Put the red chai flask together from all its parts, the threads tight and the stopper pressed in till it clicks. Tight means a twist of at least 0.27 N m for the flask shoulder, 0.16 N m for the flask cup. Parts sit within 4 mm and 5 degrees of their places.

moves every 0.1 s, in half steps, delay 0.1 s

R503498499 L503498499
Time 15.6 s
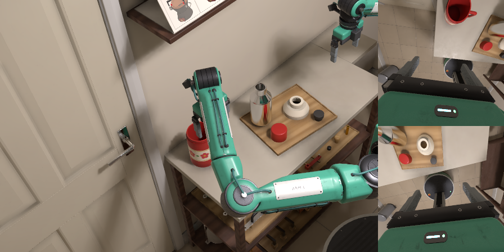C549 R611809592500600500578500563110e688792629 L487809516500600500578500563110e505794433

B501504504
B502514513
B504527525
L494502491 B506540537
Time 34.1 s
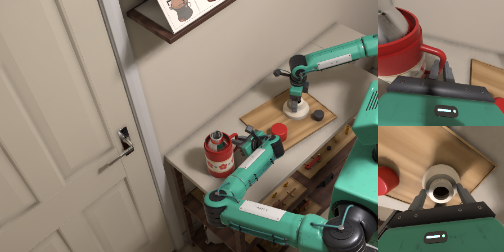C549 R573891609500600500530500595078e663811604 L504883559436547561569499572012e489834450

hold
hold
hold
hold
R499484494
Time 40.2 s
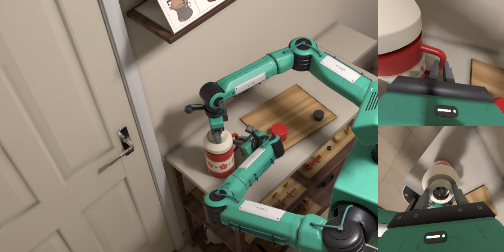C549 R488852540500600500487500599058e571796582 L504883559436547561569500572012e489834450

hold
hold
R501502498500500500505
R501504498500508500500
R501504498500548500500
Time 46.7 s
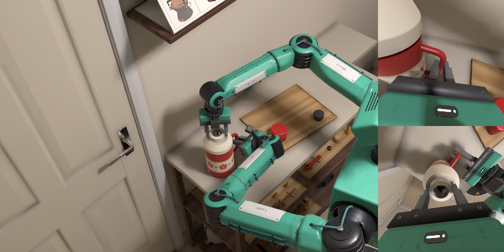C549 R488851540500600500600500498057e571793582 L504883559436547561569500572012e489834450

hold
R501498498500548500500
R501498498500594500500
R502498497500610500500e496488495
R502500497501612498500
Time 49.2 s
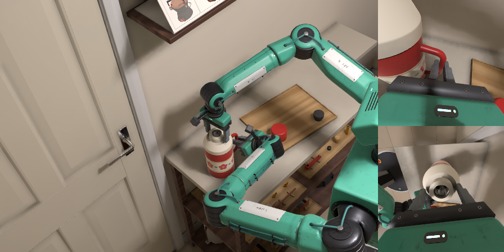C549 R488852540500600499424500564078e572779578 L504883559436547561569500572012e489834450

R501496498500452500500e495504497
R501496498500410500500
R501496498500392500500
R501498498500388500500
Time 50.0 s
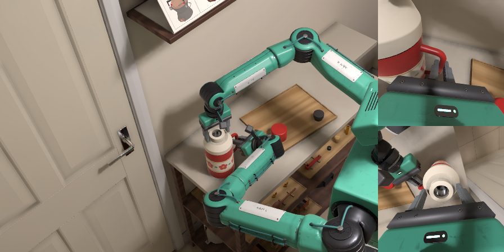C549 R488851540501600500424500435078e572785580 L504883559436547561569500572012e489834450

R501498498499390502500
R501498498499390502500e497510501
R502498497500388500500
R502498497502388501500
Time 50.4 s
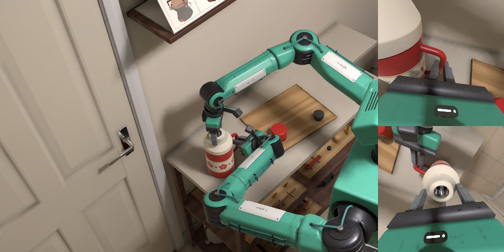C549 R488851540500600500498500400078e572788581 L504883559436547561569500572012e489834450

R502498497500388500500
R501498498500388500500
R501498498499390502500
R502498497500388500500
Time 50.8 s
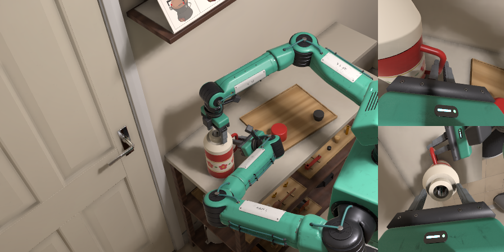C549 R488851540500600500574500433078e572791581 L504883559436547561569500572012e489834450

R502496497500388500500
R501500498500396500500
R501504498500436500500e497506498
R502508497500478500495
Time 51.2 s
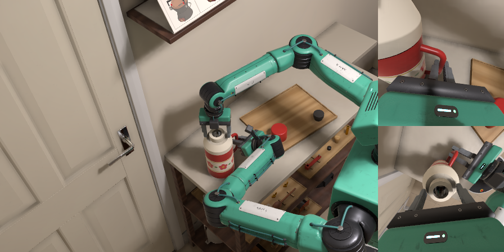C549 R488852540500600500600500496078e571793582 L504883559436547561569500572012e489834450

R502504497
R501502498500500500495
hold
R502498497500500500495
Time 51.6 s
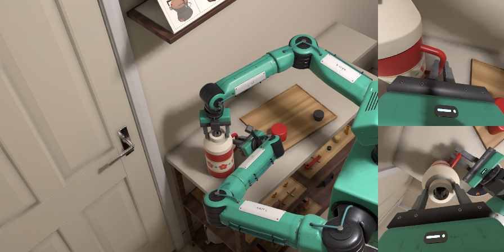C549 R488853540500600500600500498068e571794582 L504883559436547561569500572012e489834450

hold
R502496497502500501495
hold
R501498498500502500495
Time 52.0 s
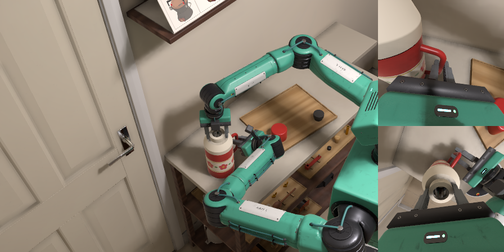C549 R488853540500600500600500498059e571793582 L504883559436547561569500572012e489834450

hold
hold
hold
R502498497500548500500
R502500497500594500500
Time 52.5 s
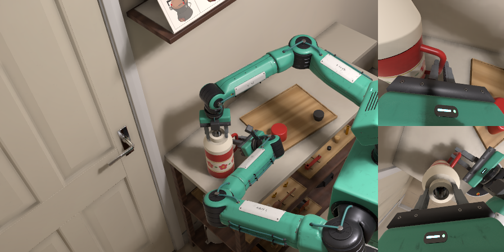C549 R488853540500600500600500492058e571793582 L504883559436547561569500572012e489834450

R502500497500610500500
R502502497500612500500
R502504497500614500500e496492495
R502504497500614500500
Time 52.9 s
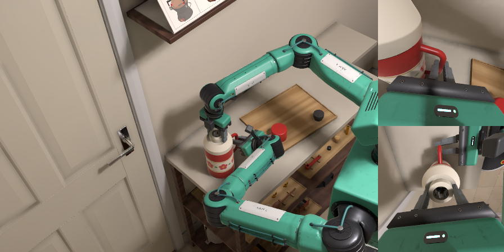C549 R488853540500600500561500421058e571791581 L504883559436547561569500572012e489834450

R502506497500614500500
R501506498498612499500
R501508498498612499500
R502508497500614500500e495488492
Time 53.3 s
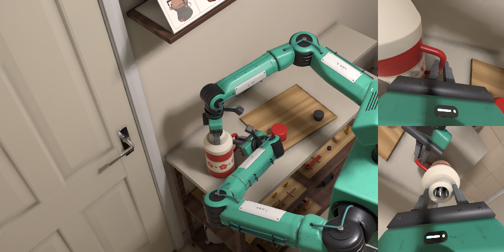C549 R488853540500600500480500402058e571789581 L504883559437548561569500572012e489833450

R502510497498614499500
R502510497498612499500
R502510497498612499500
R502510497498610499500
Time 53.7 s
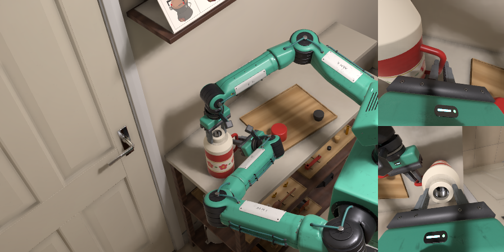C549 R488853540500600500413499451059e572786580 L504883559436547561569500572012e489834450

R502510497499596497500
R502510497501580498500
R502508497500574500500
R502508497500572500500
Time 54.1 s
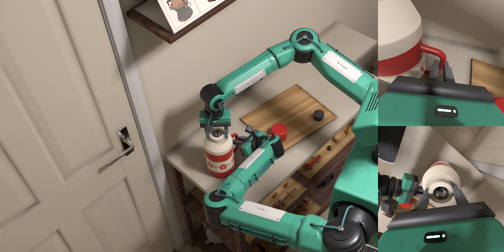C549 R488854540500600500401500517058e571783579 L504883559436547561569500572012e489834450

R501508498500572500505e495490492
R503508495498568499500
R506510494497546498505
hold
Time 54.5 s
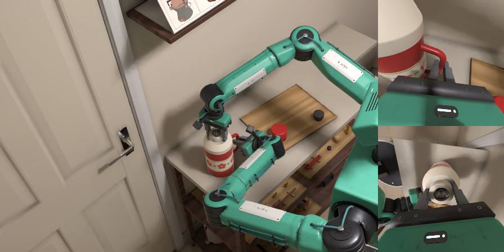C549 R487853540499600500420499560059e571781578 L505883559437548561569500572012e489834450

hold
hold
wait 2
R507510497499504497522
hold
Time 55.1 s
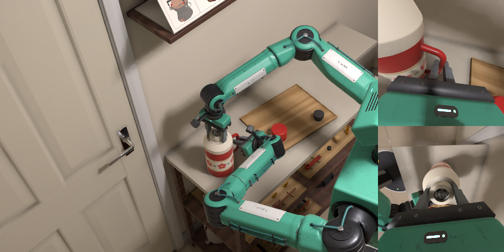C549 R487853540498600500422499563059e571780578 L505883559437548561569500572012e489834451

hold
R506508499499502497500
R507500497499498497500
R507488500499494497500
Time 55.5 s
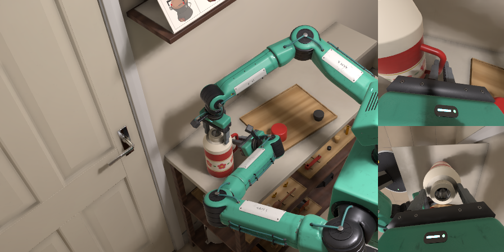C549 R488854540499600500423499564081e571780578 L504883559437548561569500572012e489834450

R522470507499486497500
R545454519498476499500
R573458535498466499500
R598476547500460500500
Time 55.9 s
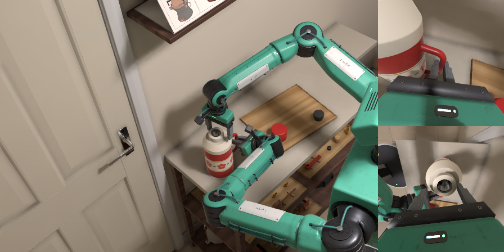C549 R494848543500600499415500553081e580777584 L504883559436547561569500572012e489834450

R611498553500458500495
R614516552501456498500
R609526552501456498495
R608534553501456498500e603526547
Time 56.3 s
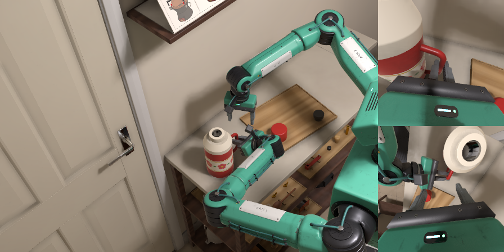C549 R518848555499600500403500523071e603780598 L504883559436548561569500572012e489834450

R607538552500456500495e604526538
R604540548500456500500e605532532
R603542547501456498500
R603546550501456498500 L500496496501500503500
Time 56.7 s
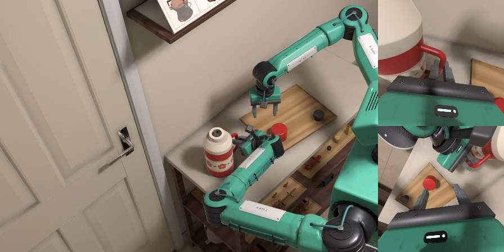C549 R541857566499600500401499489066e628787605 L504883559436548561569500572012e489834450

R602546549501456498500
R602548549501458498500
R603550547500456500500
R600552548500456500500
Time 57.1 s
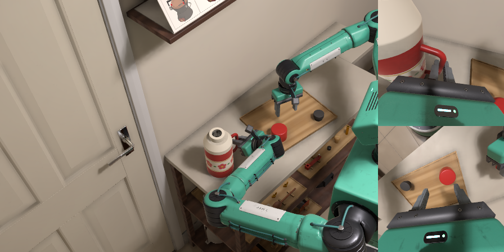C549 R563868578500600500409500458066e654797606 L504883559436547561569500572012e489834450

R600554548501456498500
R597556549501456498500
R589556543500460500500
R579554537500464500500
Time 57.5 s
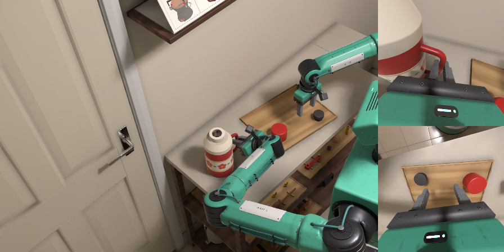C549 R584881589500600499428499430066e677806599 L504883559436547561569500572012e489834450

R559544526503472499500
R533530515503482499500
R516516505500490500500
R507504500500496500500
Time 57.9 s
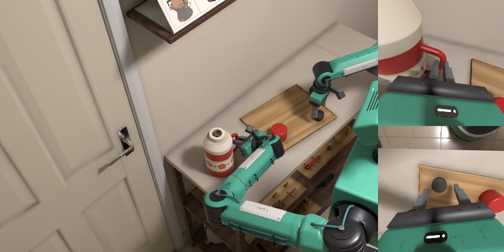C549 R595890594500600500442500418066e685809596 L504883559436547561569500572012e489834450

hold
R499498497
hold
R499504497
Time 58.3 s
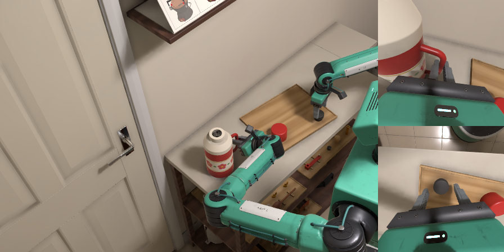C549 R596890594500600500443500418066e685809595 L504883559436547561569500572012e489834450

R499514497
R499522497
R499524497
R499518497
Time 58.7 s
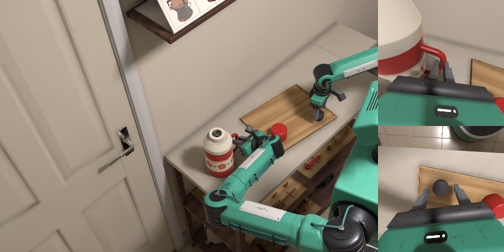C549 R595894594500600499443500418066e683809597 L504883559436547561569500572012e489834450

R499508497
hold
hold
R502496497500500500469
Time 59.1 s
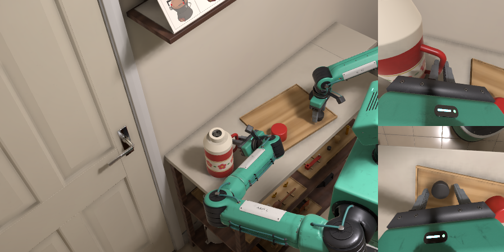C549 R595896594500600500443500418066e683809597 L504883559436547561569500572012e489834450

hold
hold
R499498497
hold
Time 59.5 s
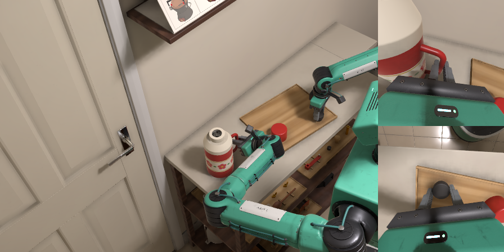C549 R595896594500600499443500418043e683809597 L504883559436547561569500572012e489834450

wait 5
R498498499
hold
hold
hold
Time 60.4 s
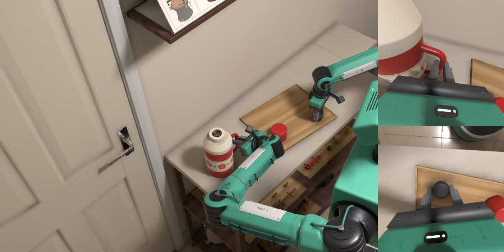C549 R595896594500600499443500418043e682809597 L504883559436547561569500572012e489834450

R498486496500496500500
R491470492500492500500
R471450482502486501500
R449436472502478501500
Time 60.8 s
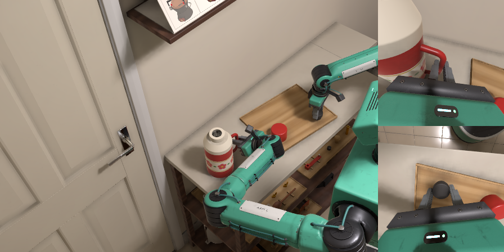C549 R592890593500600500448500415043e681808598 L504883559436547561569500572012e489834450

R428428463500472500500
R414426456498468499500e404468534
R407428452500466500500e394458531
R404430450500466500500
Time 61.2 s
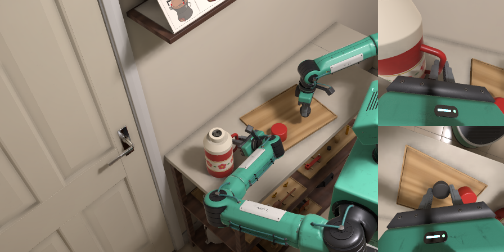C549 R574875584500600500469500405043e663802604 L504883559436547561569500572012e489833450

R402434449500466500500
R401436448500468500500
R401440448500468500500
R401442450499466502500e384460492
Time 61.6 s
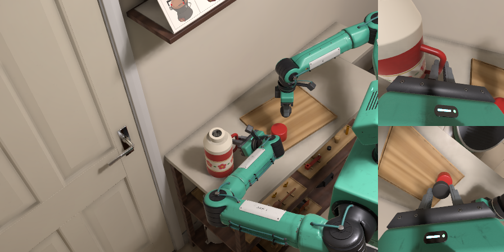C549 R552861574501600500494500400043e637793607 L504883559436547561569500572012e489833450

R399444449501466503500e387458484
R399444446501468503500
R397446445500468500500
R397450445500466500500
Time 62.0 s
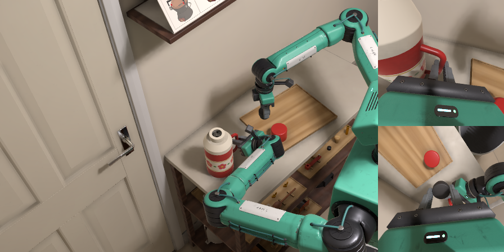C549 R529850563501600500519499402043e613785602 L504883559436547561569500572012e489834450

R394454443501466503500
R393456445501468503500e392480449
R393462445500468500500e395482442
R394468443500468500500
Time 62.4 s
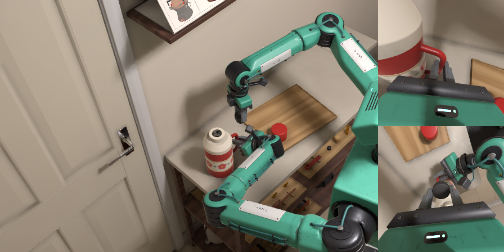C549 R505840551501600499544499410043e589781591 L504883559436547561569500572012e489833450

R405482448501470503500
R418494457501474503500
R448508474501482503500
R475516486501490503500
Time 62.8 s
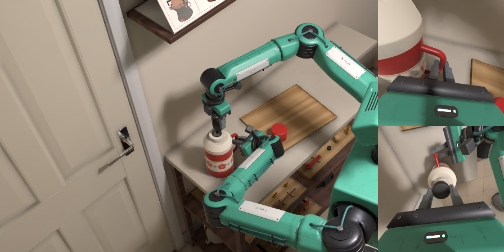C549 R488839542501600500560499420043e573782580 L504883559436547561569500572012e489833450

R493512496
R501504498500498500500
hold
hold
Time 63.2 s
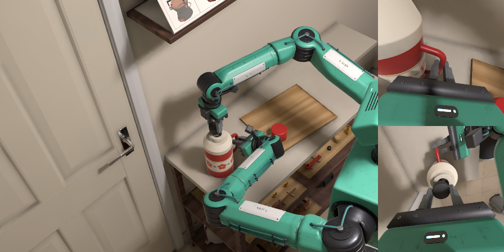C549 R487841542500600500562499422043e572783579 L504883559436547561569500572012e489833450

hold
hold
R503496499
hold
R504498498
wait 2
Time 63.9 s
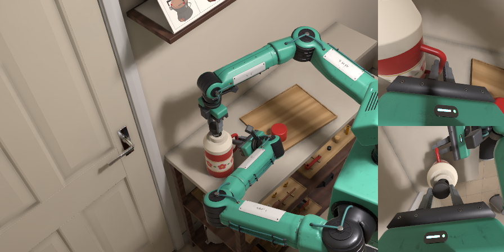C549 R487841542500600500562499422043e572783580 L504883559436547561569500572012e489833450

hold
R503500495
R507504493
R507510493
R503512495
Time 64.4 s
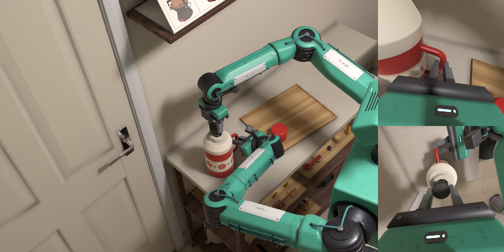C549 R488842541500600500562500422043e572783580 L504883559436547561569500572012e489834450

R501514498
R501516498
R502518497 L501496498
R502516497
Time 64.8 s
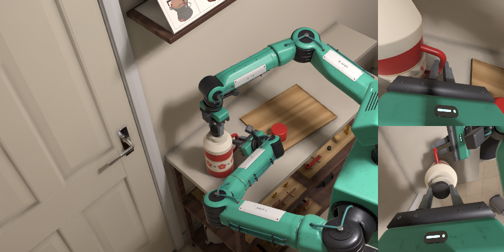C549 R488846541500600499562499422043e572785580 L504883559436547561569500572012e489833450

R502514497
R504512498
R504514498
hold
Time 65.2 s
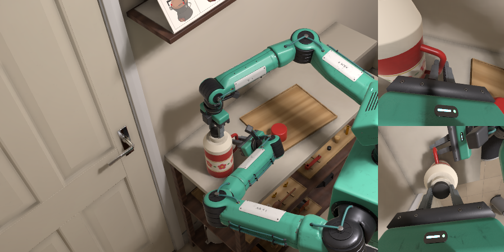C549 R488847541500600500562500421043e572786581 L504883559437547561569500572012e489833450

R502508497
R502502497
R504496498
R504492498
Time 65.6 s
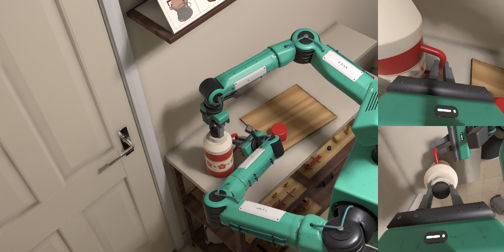C549 R488847541500600500562500421043e572786581 L504883559437548561569500572012e489834450

hold
R502492497
hold
hold
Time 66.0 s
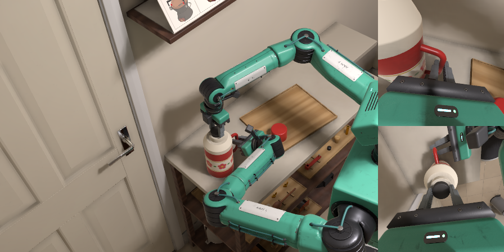C549 R488847541500600500562500422043e572786581 L504882559436547561569500572012e489833450

R502496497500500500522
R502496497500500500540
R506486499500496500540
R514478504500490500526
R539476518500480500500
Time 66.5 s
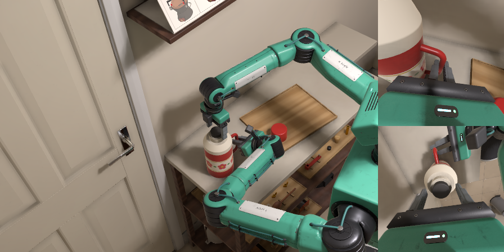C549 R488845541500600500564500423083e573785581 L504883559436547561569500572012e489834450

R563480531498470499500
R586498544498460499500e572504554
R601518551500454500500e586510558
R604532553500454500500
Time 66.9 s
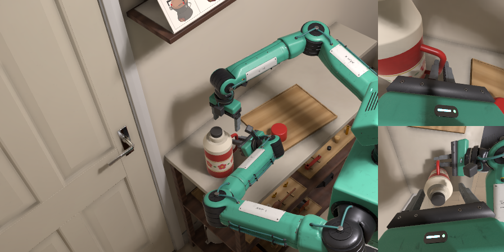C549 R503843549500600499581500441090e589785593 L504883559436547561569500572012e489834450

R601542554501454498500
R598550551501452498500
R594558546501452498500
R590564544500452500500
